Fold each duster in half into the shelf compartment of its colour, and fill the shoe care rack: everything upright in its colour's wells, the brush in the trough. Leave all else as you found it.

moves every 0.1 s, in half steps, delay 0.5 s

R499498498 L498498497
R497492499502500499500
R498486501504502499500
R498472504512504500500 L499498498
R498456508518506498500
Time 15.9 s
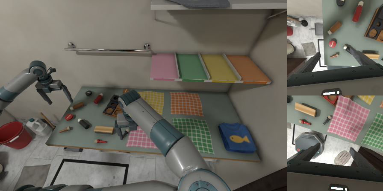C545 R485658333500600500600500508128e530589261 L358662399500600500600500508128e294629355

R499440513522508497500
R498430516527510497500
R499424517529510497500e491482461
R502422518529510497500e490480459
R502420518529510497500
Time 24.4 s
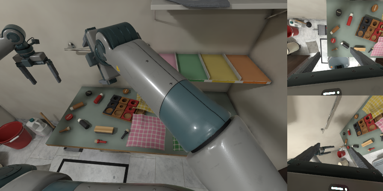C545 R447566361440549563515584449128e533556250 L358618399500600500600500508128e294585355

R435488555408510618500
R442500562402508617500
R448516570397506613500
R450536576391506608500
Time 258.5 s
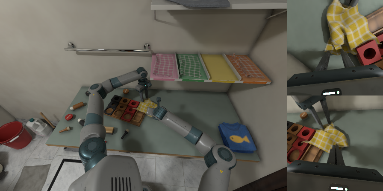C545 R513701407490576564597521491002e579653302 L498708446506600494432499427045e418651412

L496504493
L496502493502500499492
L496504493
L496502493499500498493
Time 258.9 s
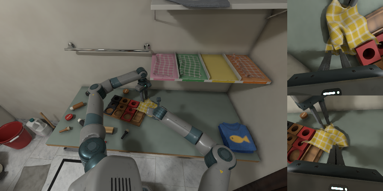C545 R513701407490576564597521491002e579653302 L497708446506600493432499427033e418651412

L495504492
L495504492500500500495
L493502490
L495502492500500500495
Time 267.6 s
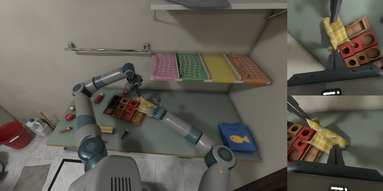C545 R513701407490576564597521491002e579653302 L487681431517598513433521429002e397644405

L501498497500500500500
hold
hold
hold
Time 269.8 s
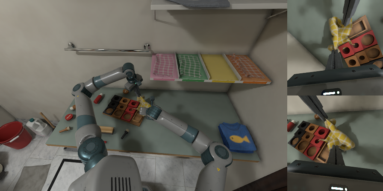C545 R496694402479575562596528499002e574652305 L487680431518597514433522429002e397644405

R486532500
R490524499
R494512499
hold
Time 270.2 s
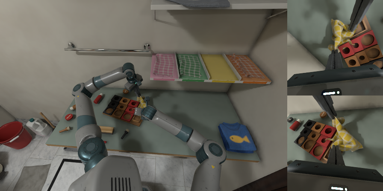C545 R487697402475575561595530501002e570654308 L487680431518597514433522429002e397644405

hold
hold
hold
R501502497
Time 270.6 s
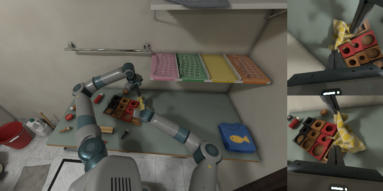C545 R485701403475575561595531502002e569658308 L487680431518597514433522429002e397644405

R502504499
R502506499
R502508499
R502510499
R501498497
hold
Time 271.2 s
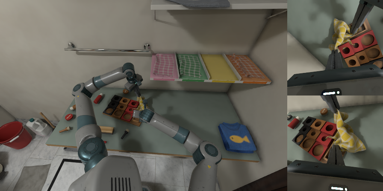C545 R485702403475575561595531502002e569658308 L487680431518597514433522429002e397644405

hold
hold
hold
hold
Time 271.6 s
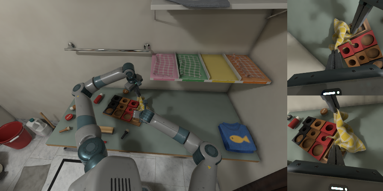C545 R485702403475574562595531502002e569659308 L487680431518597514433522429002e397644405

R501500497
R501506497
R501512497
R501516497
R501518497
R501520497
R501522497
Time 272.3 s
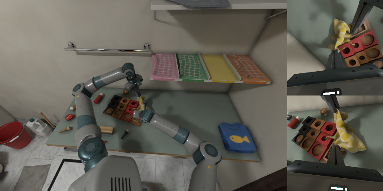C545 R485702403475575561595531502002e569659308 L487680431518597514433522429002e397644405

R501524497
hold
hold
hold
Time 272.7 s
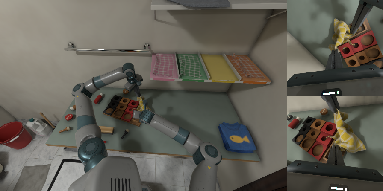C545 R485702402475574563595531502002e569660308 L487680431518597514433522429002e397644405

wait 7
L501494497
L501492497
hold
hold
hold
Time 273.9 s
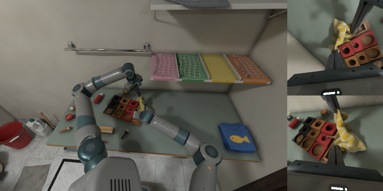C545 R485702402475573563595531502002e569660308 L487680431518597514433522429002e397644405

L500492500
hold
hold
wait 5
R502530499
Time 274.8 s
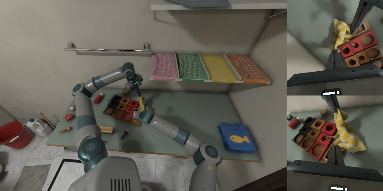C545 R485702402475573563595531502002e569660308 L487680431518597514433522429002e397644405

R501532497
R501534497
R502536499
hold
R502538499
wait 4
L502490499
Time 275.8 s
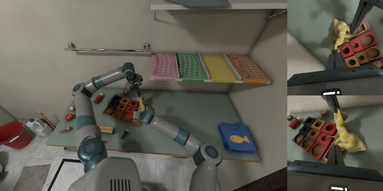C545 R485702402474573564595531503002e569660308 L487680431518597514433522429002e397644405

hold
L502488499
hold
hold
L501488497
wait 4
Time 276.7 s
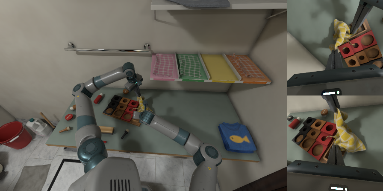C545 R485702402474573564595531503002e569660308 L487680430518597513433522429002e398644405

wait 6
L500490500
hold
hold
hold
hold
R501542497
R501544497
R501546497
hold
R501548497
hold
hold
hold
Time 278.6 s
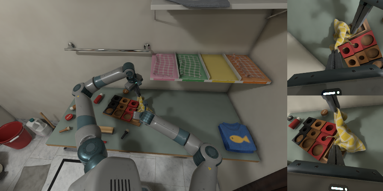C545 R485703402475572564595531503002e569661307 L487680431518597514433522429002e398644405

hold
hold
L502486499
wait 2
L501486497
hold
L501484497
hold
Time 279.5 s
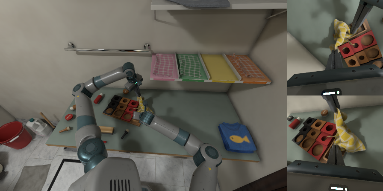C545 R485703402475572565595531503002e569661307 L487679431518597514433522429002e398644406

L502486499
L504486499501500497500
L506486498501500494500
L508484497500500493500
L508486497502500492500
L509486499502500492500
L511486498502500492500
L511486498499502491500
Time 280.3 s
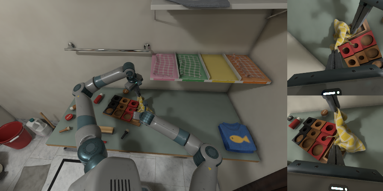C545 R485703402475572565595531503002e569661307 L487679430518598513433522429002e398644406

L511484498499502491500
L511484498
L509486496502500492500
L512486497501500490500
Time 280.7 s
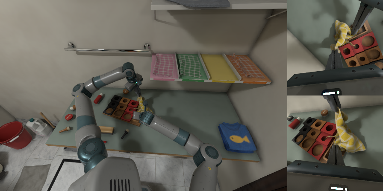C545 R485703402475572565595531503002e569661307 L488679430521597514434524429002e397645405

L512486497501500490500
L512484497501500490500
L512484497501502490500
L512484497501502490500
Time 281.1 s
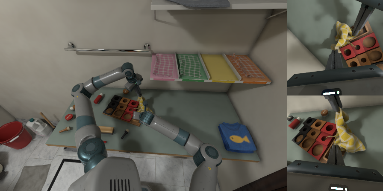C545 R485703402475572564595531503002e569661307 L489679430524596512434525429002e396645405

L512484497501502490500
hold
hold
hold
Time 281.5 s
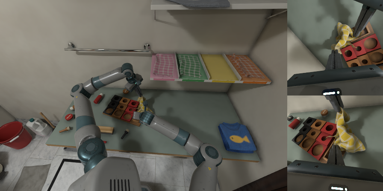C545 R485703402475572564595531503002e570661307 L491680430527596513436527429002e395645404

hold
L506484498
hold
hold
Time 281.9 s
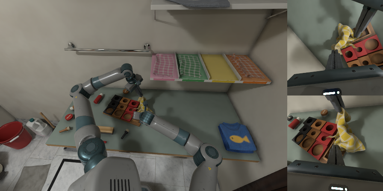C545 R485703402475572564595530503002e570661307 L491680430529595512436529429002e394645404

L505484497
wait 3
L502494499502500499500
L499490498
L497492499503500501500
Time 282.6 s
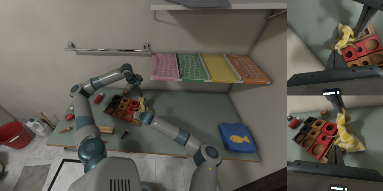C545 R486703402475572565595530503002e570661307 L492680430529595512436529429002e394645404

L493496500502500503500
L490502499503500505500
L487508499503500508500
L486512500503500508500
L487514502501500509500
L487514502501500509500
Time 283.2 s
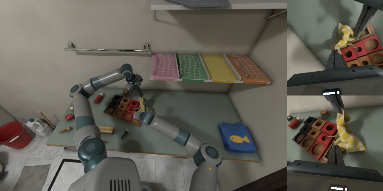C545 R486703402475572565595530503002e570661307 L491680430528595513436529429002e394645404

L489512502
hold
hold
hold
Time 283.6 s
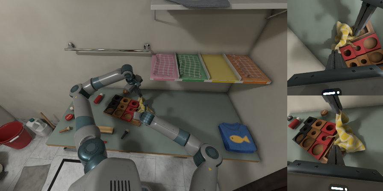C545 R486703402475572565595531503002e569661307 L489681430525596515435528429002e394645404

hold
hold
hold
L501502502
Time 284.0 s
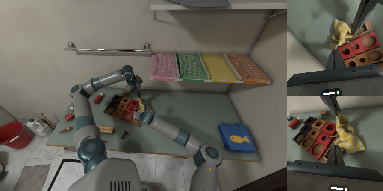C545 R486703402475572565595531503002e569661307 L488683430522596515434526430002e394645404

L501504504
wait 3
R499540498488500500500
R499532498
R500516500486500500500
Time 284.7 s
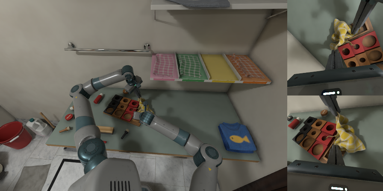C545 R486703402475572565595530503002e569661307 L488683431521596515434526430002e395645404

R502498499486500500500
R505480497487500502500
R513466494491500501500
R528462491496500501500
R546472486
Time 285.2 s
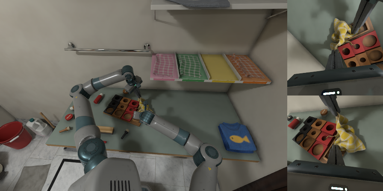C545 R486702402475574563595531502002e569660308 L487684431521596515434526429002e394645404

R558486486
R564496484
R567504485e547500469
R569508485501502497500e546502468
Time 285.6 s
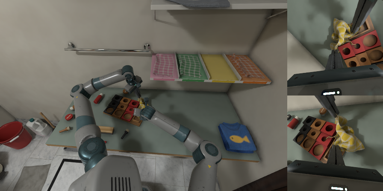C545 R488699402475578558595531500002e569656308 L487684431521597515434526429002e395645404

R568516487500504493500e536502474
R567522485498506489500e527502480
R565528486498508487500e522502483
R565528486499510484500e521498484
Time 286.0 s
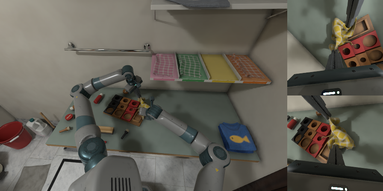C545 R498697400475578558595531500002e577655303 L488684431521596515434526429002e394645404

R561528486500510486500e517500486
R556526490498510487500
R544520490498508489500
R533518492
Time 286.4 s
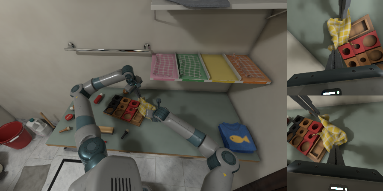C545 R510701398480579558596526497002e583655299 L488684431521596515434526429002e394645404

R524512493498504494500
hold
hold
hold
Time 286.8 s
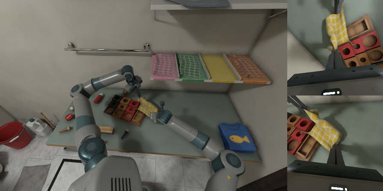C545 R519705397489580559598519492002e586655297 L487684431521596515434526429002e394645404

hold
R502494496499500498526
R499490496
R495488496
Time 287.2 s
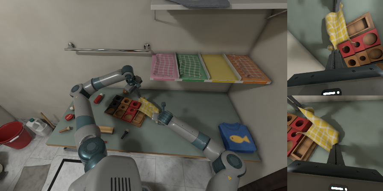C545 R521706397491580559598518490002e587656296 L487684431521596515434526429002e394645404

R493492497
hold
R499496498502500499500
R499490496509500496500
R501480490516500492500
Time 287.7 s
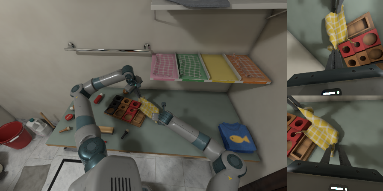C545 R522705396492581559598517490028e587655296 L488684431521597515434526430002e395645404

R500468486518500488500
R500460481516500487500
R499454477512498490500
R500450474511498491500
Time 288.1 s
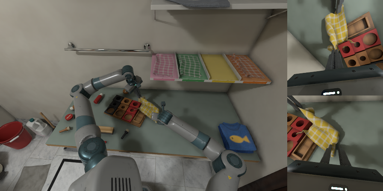C545 R521705396492580559598517490028e587655296 L488684431521596515434526429002e394645404

R501450473511498491500e510466493
R500454471512498490500 Le503500501
R501462476512498490500
R498468479511498491500
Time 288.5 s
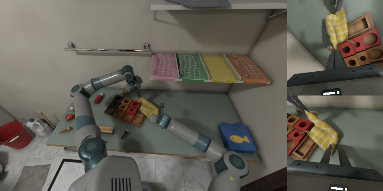C545 R521700394497575566599511492028e589652295 L488684431521596515434526429002e394645404

R498482487
hold
R501496497502500499500
hold
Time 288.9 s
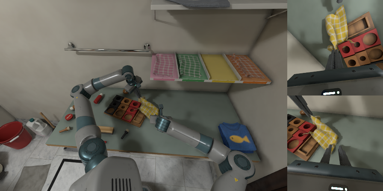C545 R521692390500570571600506494028e591647293 L488684431521597515434526429002e394645404

hold
hold
L502498496
L508498495 B500500503
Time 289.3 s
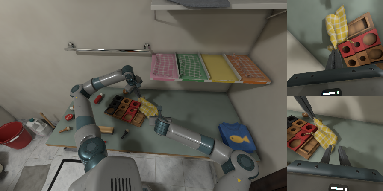C545 R521689388502567574600503494028e591645292 L488684431521596515434526429002e394645404

L516498495500502500500 B500500506
L526498495500504500500 B500500509
L534498494500506500500 B500500512
L545496492500508500500 B500500514
L551496490502508499500 B500500516
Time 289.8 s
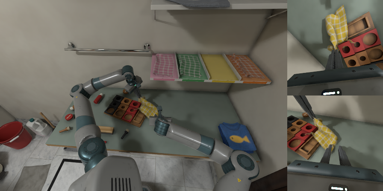C545 R521689388502567574600503495028e591645293 L487684431521597515434526429002e394645404

L557496489502510499500 B500500519
L562498488502510499500 B500500521
L566498488500512500500 B500500521
L571498487500512500500 B500500522
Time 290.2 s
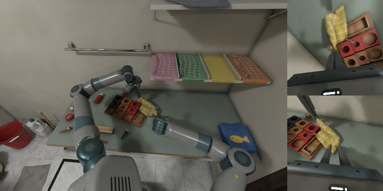C545 R516689390499567574600503498028e590646297 L487684431521597515434525429002e394646404

L573496488500512500500 B500500523
L573496488502510499500 B500500523
L571496487502510499500 B500500522
L568498487502510499500 B500500521
